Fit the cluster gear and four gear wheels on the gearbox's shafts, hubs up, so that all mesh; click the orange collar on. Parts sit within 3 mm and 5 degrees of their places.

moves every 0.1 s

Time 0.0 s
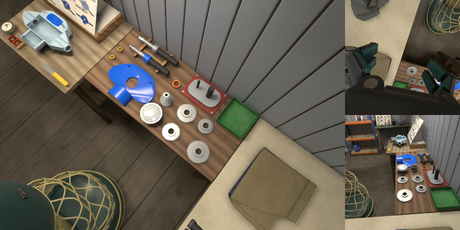C572 R525669213500600500421500562112e426543203

hold
R498502506500501500500e499501510
R495505515500502500495e496504527
R493509528500503500500e492509548
R491513541500504500496e491512555
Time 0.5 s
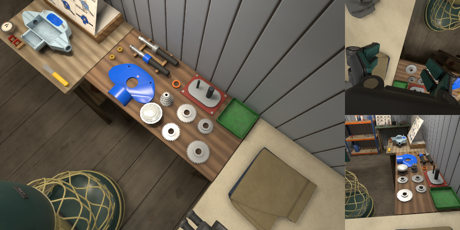C572 R523672219500600500423500564107e425545214

R489516548500505500500e493512547
R489516549500506500496
R489515548500506500500
R489515549501506500497
R488516552501506500500
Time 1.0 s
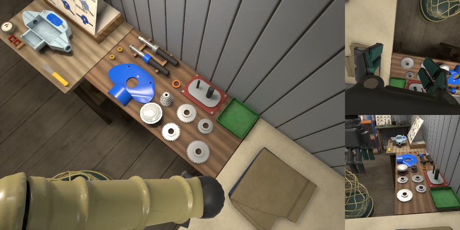C572 R516681248500600500431500572096e421551236

R489516552501506500496e492515533
R490516552501506500500e492516534
R489517552501505500496
R488516551501505500500e498511520
R487515550501506500497e502508511
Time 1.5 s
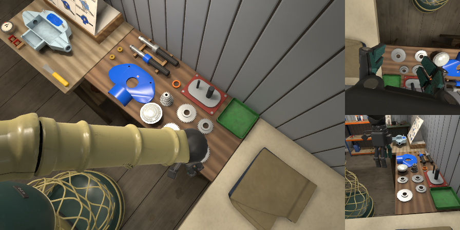C572 R510690276500600500439500579086e416560253

R488514550501506500500e504507509
R488514552501506500496e510506505
R488515553501506500500e512506506
R489516550501506500497e513509508
R489517549501506500500e516510509
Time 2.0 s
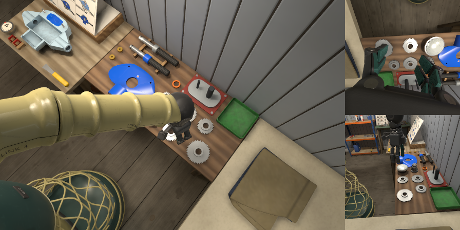C572 R504698301500600500448500585078e420565259

R490517550501506500496e516512511
R490516550501505500500e513515514
R489516550501505500497e513516514
R488516550501506500500e515516513
R490517548501506500496e513519517
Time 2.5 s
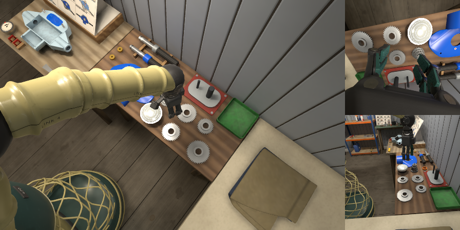C572 R497708330500600500458500591068e427573267

R490520547501506500500e513522518
R489523546501505499500e512524520
R491529538501504499500e511526520
R494535526501503500500e518525515
R497534514501502500500e518521510
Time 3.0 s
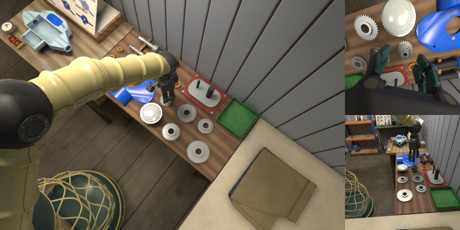C572 R492722349500600499465501594067e434587278

R501526506e512514507
R501514501
R500504500
hold
hold
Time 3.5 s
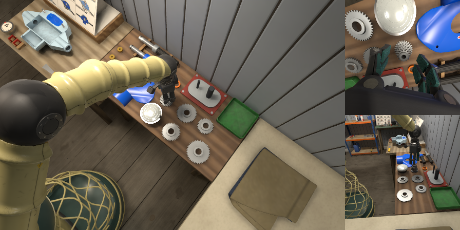C572 R492730350500600500466500594067e437591280

R500508502500497500500
R499517504500493500500
R499524504500493500500
R499525503500496500500
R499522501500498500500
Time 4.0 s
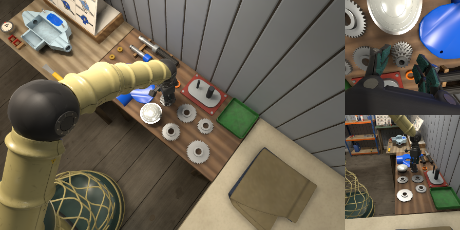C572 R492739352500600500458500591067e440597283

R499516500
R500509499
hold
hold
R499499500500500500460
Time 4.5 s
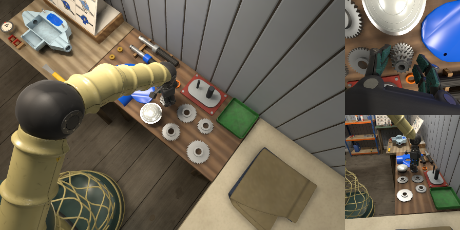C572 R492743352500600500457500590067e442600284

R500500500500500500460
R500500500500500500460
R500500500500500500460
R499500500500500500490
R499500500500500500490
R499500500500500500490
hold
hold
R500500500
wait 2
R500490500
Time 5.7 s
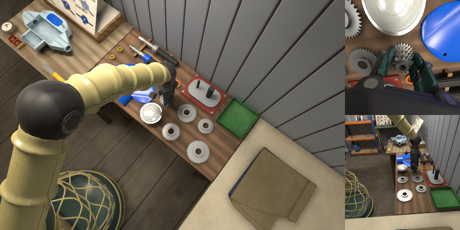C572 R492743352500600500457500590046e442600284

R500478500
R501460500
R502447500500501500500
R506444502500504500500
R512449505500508500500
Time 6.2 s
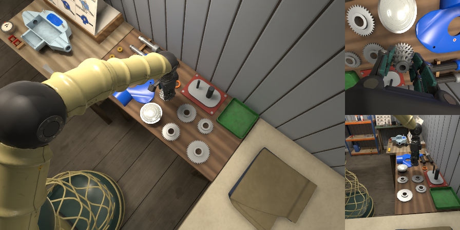C572 R492726352500600500459500591046e437589278

R519460508500513500500
R525471511500516500500
R528483513500518500500
R530491513500519499500
R530495513500519499500
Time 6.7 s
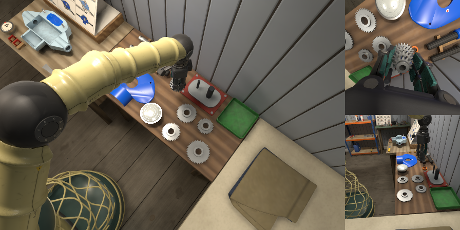C572 R504711357499600500485500599046e438591280

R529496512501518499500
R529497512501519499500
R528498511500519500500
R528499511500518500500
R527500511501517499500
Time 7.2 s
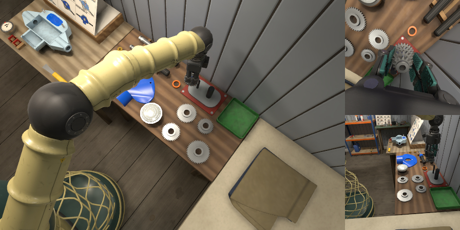C572 R520710364499600499520501598046e446604285

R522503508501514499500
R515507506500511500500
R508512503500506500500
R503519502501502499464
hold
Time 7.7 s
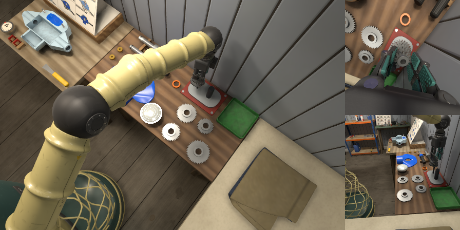C572 R529714367500600500540500592037e451613288

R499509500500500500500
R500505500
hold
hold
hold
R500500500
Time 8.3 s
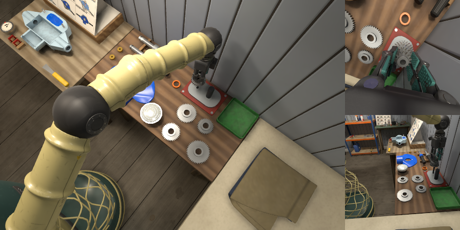C572 R530715367500600500540500592035e451613288

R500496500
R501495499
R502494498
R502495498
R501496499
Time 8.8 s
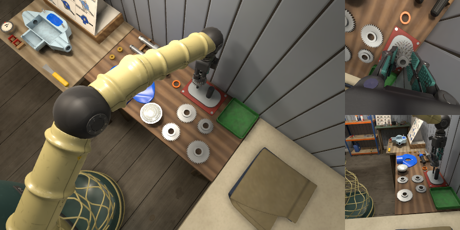C572 R530714367500600500540500592035e451612287

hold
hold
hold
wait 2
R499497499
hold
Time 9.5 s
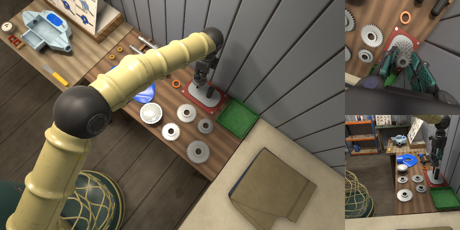C572 R531714367500600500540500592035e451612287

hold
R499497500
hold
R499498500
R499499499
R499502499
R499505500
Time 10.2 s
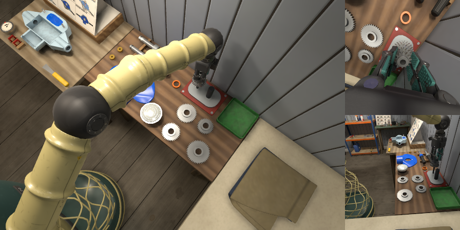C572 R530715367500600500540500592035e451612287

R499505500
hold
hold
hold
R499507500
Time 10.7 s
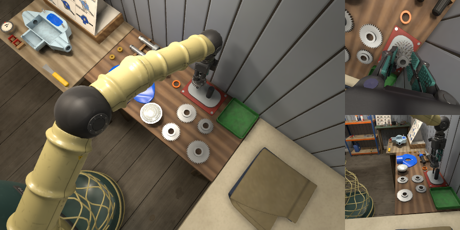C572 R530716367500600500540500592035e451613288

R499517500
R500525500
R500525499
R500523499
R500520500
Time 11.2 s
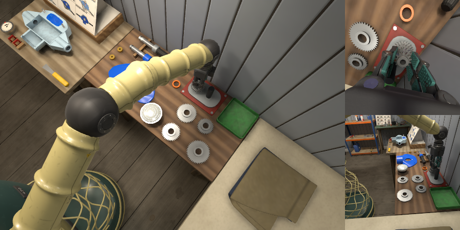C572 R531730367500600500540500592035e454620290

R500514500
R500509500
R500503500
hold
hold
R500498500
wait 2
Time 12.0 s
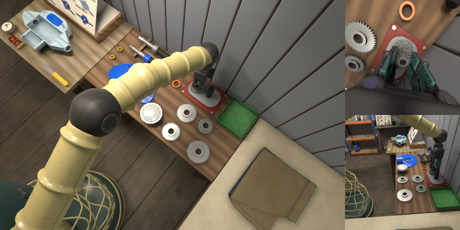C572 R531734367500600500540500592035e454623290

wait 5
R500499500500500500527
hold
hold
hold
R499499500
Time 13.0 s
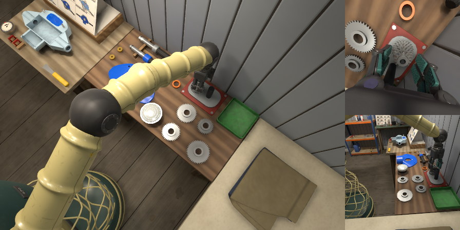C572 R531734367500600500540500592062e455623290

R498490499
R498479499
R500468498
R501466495
R503474485
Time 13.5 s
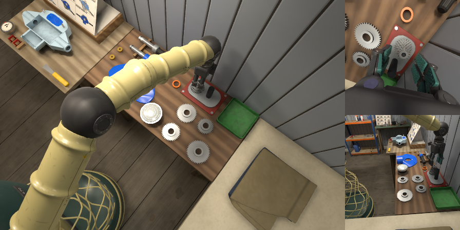C572 R531722366500600500540500592062e453615288

R504486472
R505495459
R506498451
R507499447
R508499446
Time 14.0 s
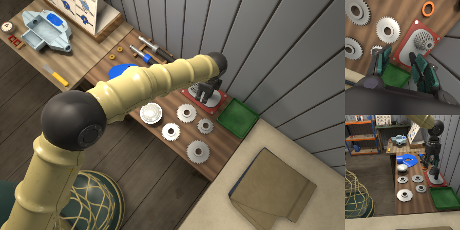C572 R534718344500600501540499592062e453600278

R508504448
R508512451
R506525460
R504536471
R501544484
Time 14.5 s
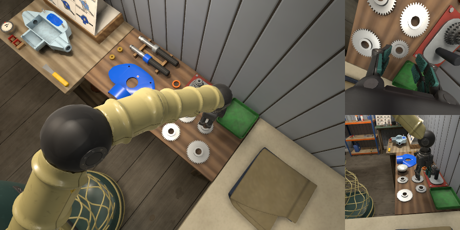C572 R538728321500600500540500592062e459595270

R500545493
R500536498
R500522500
R500509500
R499502500
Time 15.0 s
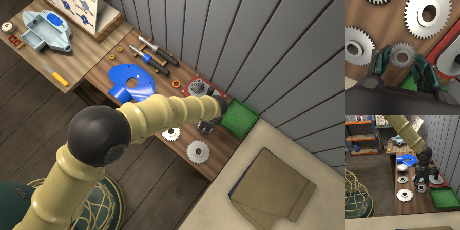C572 R539744319500600500540500592062e465603273

hold
hold
R502505500
R503510499
R502512499
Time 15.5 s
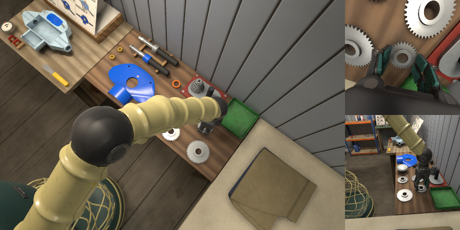C572 R539747318500600500540500592062e466605273

R501509500
R499505500
R499501500
hold
R500499500500500500460
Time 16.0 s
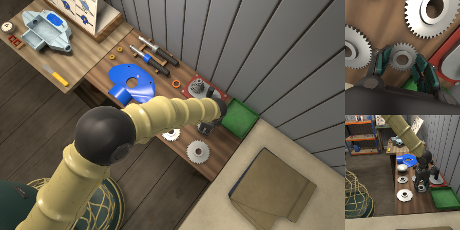C572 R539749319500600500540500592062e467607274

R500499500500500500460
R500499500500500500460
R500501500500500500460
R500501500500500500490
R500501500500500500490
R500501500500500500490
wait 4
R500490500
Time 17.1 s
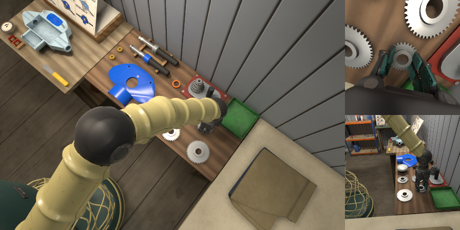C572 R539749318500600500540500592044e467607274

R500477501
R500459501
R500447503
R500443510
R501447518
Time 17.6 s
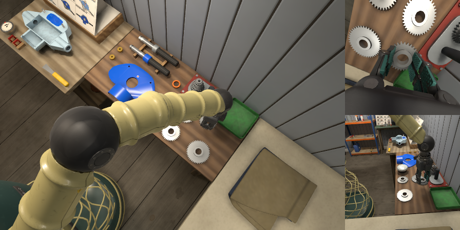C572 R540728320500600500540500592044e460595270

R504458532
R506471543500499500500
R507486551
R506496554
R505500550
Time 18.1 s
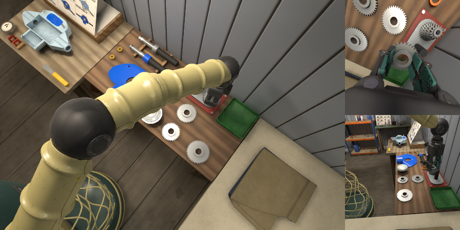C572 R542715343500600499539501592044e458603277

R504502542
R503507527
R502513514
R501513505
R500509500
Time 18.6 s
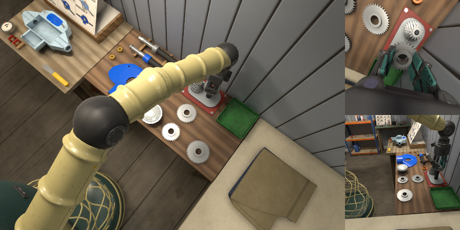C572 R544720356500600500539500592044e461615283

R499506499
R499506499
hold
R499501500
hold
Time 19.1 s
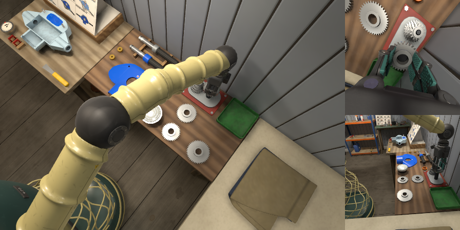C572 R544723356500600500539500592044e461616283

hold
R499507500
R500516500
R500524500
R501526500
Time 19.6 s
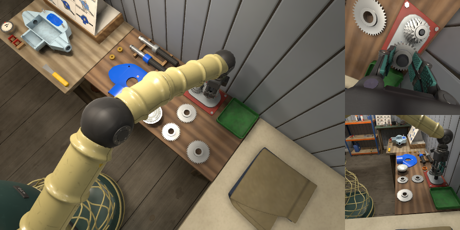C572 R544732356500600500539500592044e463620284

R500525500
R500523500
R499518500501501499500
R499513500
R499508500
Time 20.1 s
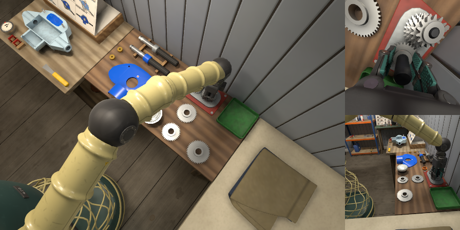C572 R544742356500600501540499592044e465626286

R499506500
R500503500
hold
R500500500500500500500
hold
hold
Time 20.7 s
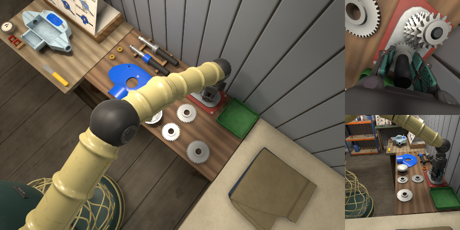C572 R544744356500600500540500592044e465628286

R500501500500500500515
R500501500500500500513
hold
R499500500
R499498500
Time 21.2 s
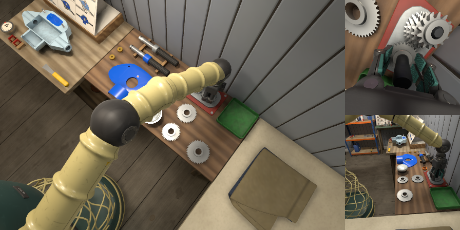C572 R544744356500600500540500592057e465628286

R499490500
R499478500
R499462500
R500453500e490476496
R498454499
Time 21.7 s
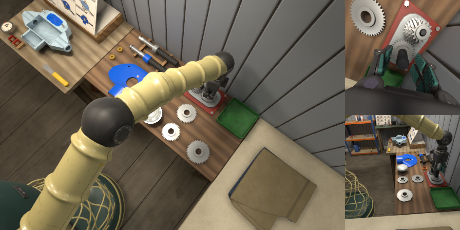C572 R544729356500600500540500592057e462619284

R494463496
R486476487
R477488478500500500504
R468495470
R462498465
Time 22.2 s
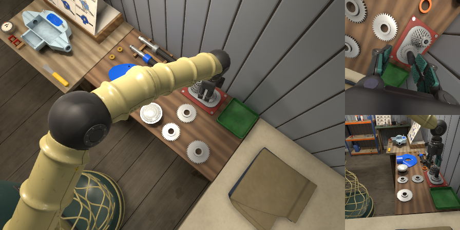C572 R536718349501600501540499592061e453602280

R459499462
R459499460
R458499460
R458500461
R460503462
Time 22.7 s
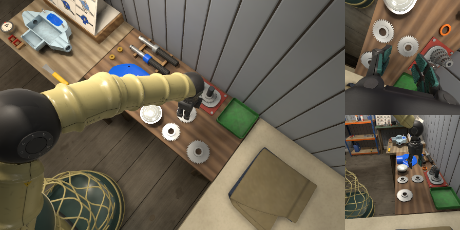C572 R513718326501600501540499592061e438582271

R462510464
R468522470
R476534477
R486543488
R494544496
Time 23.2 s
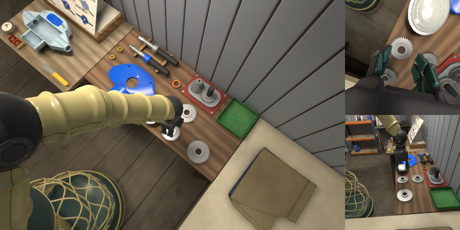C572 R498729312501600501540499592061e437579269

R499536500
R500525500
R500512500
hold
hold
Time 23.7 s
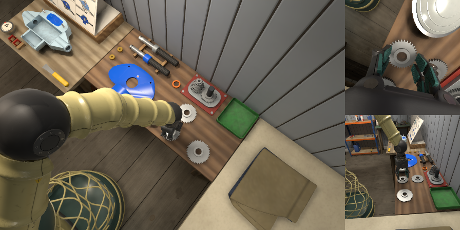C572 R498743311500600500540500592061e442586273

hold
hold
hold
R500501500
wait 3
R500505499
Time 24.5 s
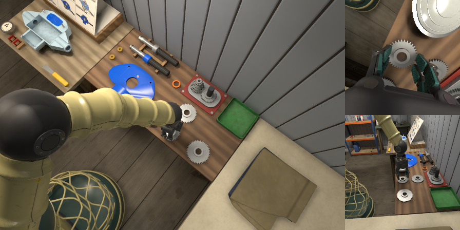C572 R498744311500600500540500592061e442586273

R501511498
R501513499
R501510500
hold
R500501500
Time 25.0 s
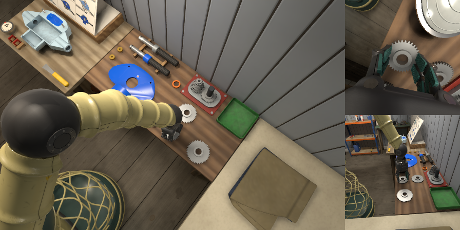C572 R498749311500600500540500592061e445589275

R500500500500500500460
R500501500500500500460
R500501500500500500460
R500500500500500500460
R500501500500500500490
